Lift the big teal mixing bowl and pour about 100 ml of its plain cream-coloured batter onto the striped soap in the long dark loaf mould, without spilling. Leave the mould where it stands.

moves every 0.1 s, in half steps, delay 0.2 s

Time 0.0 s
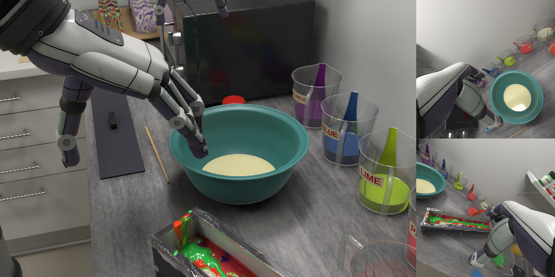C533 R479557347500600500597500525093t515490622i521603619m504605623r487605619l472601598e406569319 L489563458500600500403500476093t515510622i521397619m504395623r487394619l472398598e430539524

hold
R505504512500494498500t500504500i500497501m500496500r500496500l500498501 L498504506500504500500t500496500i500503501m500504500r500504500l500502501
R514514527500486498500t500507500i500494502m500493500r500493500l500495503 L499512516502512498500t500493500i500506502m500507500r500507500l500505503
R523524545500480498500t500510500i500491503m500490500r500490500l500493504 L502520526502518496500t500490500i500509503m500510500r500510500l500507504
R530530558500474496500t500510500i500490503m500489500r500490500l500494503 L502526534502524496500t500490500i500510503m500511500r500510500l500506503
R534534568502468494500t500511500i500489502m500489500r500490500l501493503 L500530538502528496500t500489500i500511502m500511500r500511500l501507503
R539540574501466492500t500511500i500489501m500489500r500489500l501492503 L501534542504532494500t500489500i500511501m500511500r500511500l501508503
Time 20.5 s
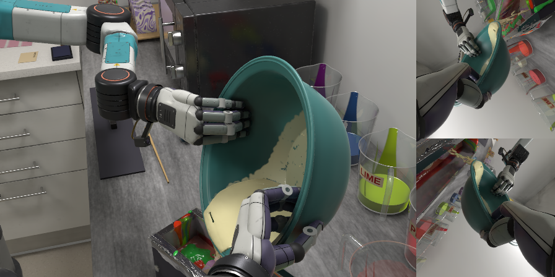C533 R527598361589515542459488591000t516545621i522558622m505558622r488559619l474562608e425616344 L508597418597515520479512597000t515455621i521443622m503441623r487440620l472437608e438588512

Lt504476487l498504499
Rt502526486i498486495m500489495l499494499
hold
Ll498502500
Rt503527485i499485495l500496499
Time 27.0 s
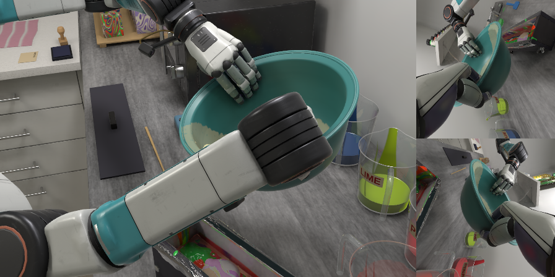C533 R526597394544586527472484595000t516545621i522557622m505557623r488559620l473563608e446596353 L508597451551586505466515593000t515456621i522443622m503442623r487440619l472437608e429571539

R474510594492502527500 L476512600490498527500e458506559
R474518592493502522500 L476520598491498523500
R475536586495502516500 L476536590495498516500m499512494r501504499l498506499
R479552573497502508500 L477552580497498508500
R481572551i498487495l500497500 L482574557
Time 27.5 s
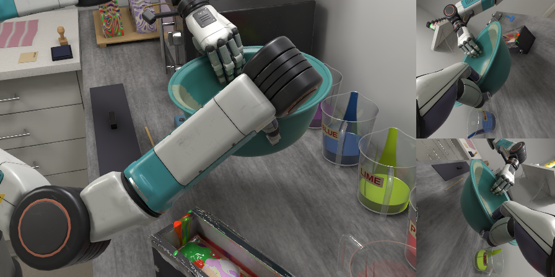C533 R519602419523595520476485596000t516545621i522557622m505557623r487559620l473563608e452598364 L501601476530595497463514592000t516456622i522443622m506442623r487440619l473437608e418575554

R488584531 L488588537m501513494r501505498l499504499
R493588512 L493590518e481538511
R496584504i499487496l500495499 L497584510e486532505
R496572502 L497572508r500504499l499502500
R496562500 L496564506
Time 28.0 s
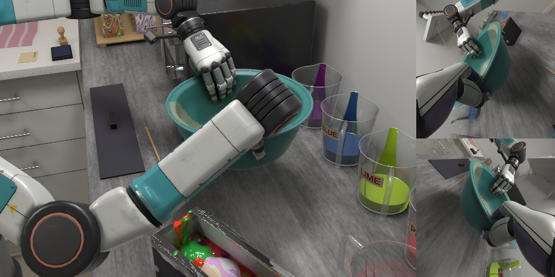C533 R516623430521596519477486596000t515545621i521557622m505558623r487559620l473563608e448610366 L498623487528596496463514592000t516456622i522444622m504442623r488440619l473438608e412586559

R498552498l499498500 L496554504
R500542498 L498546502l499504499
R498530498 L498534502
R498520498m500486493l500496499 L496524502
R498510498 Lt504473485r501505498l499502500
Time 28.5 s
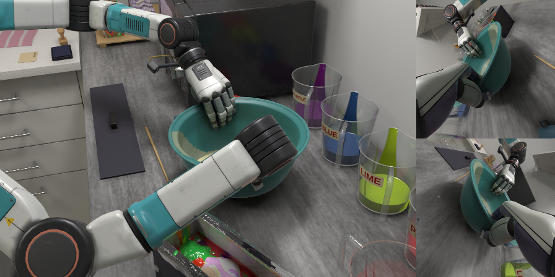C533 R516638431521596519476486596000t515545621i521557622m505557623r487559619l473563608e444615367 L497638487528596496462514592000t516456622i522443622m504442623r487440620l473437608e411593558

L498504504
Ri499488496l500499500
hold
Rt503526485 Lt504475486i498513495
R500500498t501513494i500494498m501493497r500498499l500499500 L498502502t501487494i499506498m500506497r500502499l499501500
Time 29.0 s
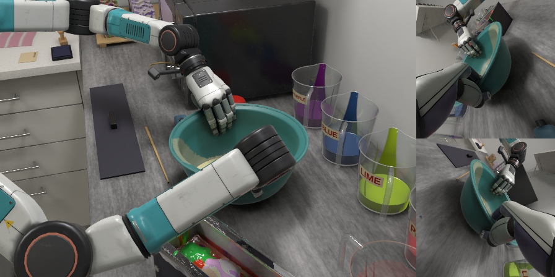C533 R516640431521596519477486596000t515545621i521557622m503557623r487559619l473563608e444616367 L497640487528596496462515592000t516456622i522443622m504442623r488440619l473437608e410594558

Rt501500500i501500500m501500500r500501500l500500499 Lt500501500i501500500m500499500r500499500l500499500
Rt500499500i500501500m500501500l500501500 Li501500500
Lt500501500i500499500l500499500
Rt500499499i499500500m499500499r500501500l500501500 Lm500500499r500499500l499499500
Ri500501500m500501499r500501500l500501500 Lt500501499i500499500m500499499r500498500l499498500
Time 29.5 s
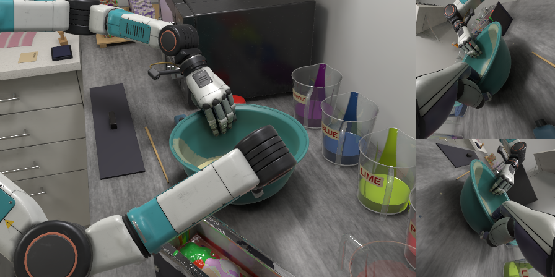C533 R516640430521596519477485596001t515543622i521559622m503560623r487561620l473565608e444616367 L497640487528596496462515591002t516458622i523441622m504440624r488438620l474436608e410594558

Rt500494500i500505501m500505499r500504499l499505500 Lt500506500i500496501m500495499r500495500l499495500
Rt500489501i500509501m500509500r501505499l500508500 Lt500511500i499492501m500492499r500492500l499493500
Rt500486501i500510500m501510500r500509500l499512499 Lt500514501i499489501m500491500r500491500l500492500
Rt500486500i500510500m501510500r500511500l499512499 Lt499514500i499490500m500491500r500490500l500490499
Rt500487500i500511500m501510500r500512500l499511498 Lt499513500i499490500m500491500r500489500l500490498
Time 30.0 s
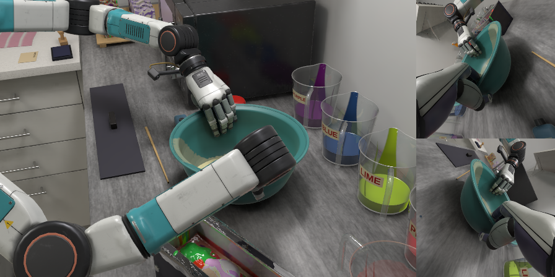C533 R516640430521596519477486596016t515535622i521566623m503567623r488566619l473571608e444616366 L497640488528596497462514591016t516465622i522435623m504433623r488431620l473429608e410594558

Rt500488500i500510499m500510500r500512500l500510498 Lt500512500i500490500m500490500r500489500l499489498
Rt500488500i500510499m500511500r500512500l500509497 Lt500512500i500489500m500489500r500489500l499490497
Rt500488500i500510499m500511500r500511500l500508497 Lt500511500i500489500m500489500r500489500l500490497
Rt500490500i500508500m500508500r500508500l500507497 Lt500510500i500492500m500491500r500491500l500493497
Ri500504500m500504500r500504500l500504499 Lt500506500m500496500r500495500
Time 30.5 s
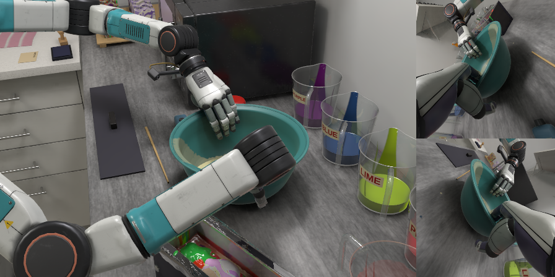C533 R516640430521596519477486596052t515516622i521582623m504583623r488584619l472588604e444616366 L497640488528596497462515591052t515485622i521418623m504417623r488415620l472413605e410594558

Rm500500501r500501500l500501500 Li500499500r500499500l500499500
Ri500499500m500499500r500498500l500499501 Lm500501500r500502500l500501501
Rl500498501 Lr500503500l500502501
Rl500498501 Lr500503500l500502501
Rl500498501 Ll500502501
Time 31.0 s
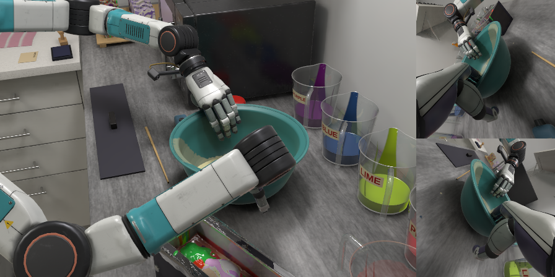C533 R516640430521596519477486596065t515508622i521588623m504588623r488589619l472592603e444616366 L497640487528596497462515591066t515492622i521412623m504412623r488409620l472409603e410594558

Rl500498501
Rl500498501
hold
hold
hold
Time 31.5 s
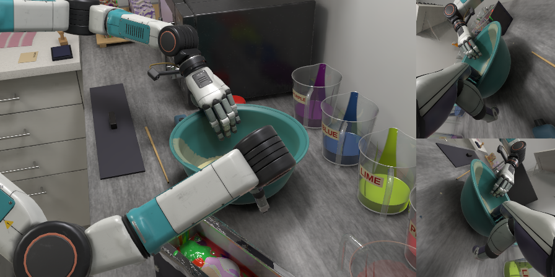C533 R516640430521596519477486596065t515508622i521587623m504587623r488588619l473589604e444616367 L497640487528596497462515591066t515492622i521412623m504412623r488411620l472411604e410594558

hold
hold
hold
hold
R500492498 L498492502
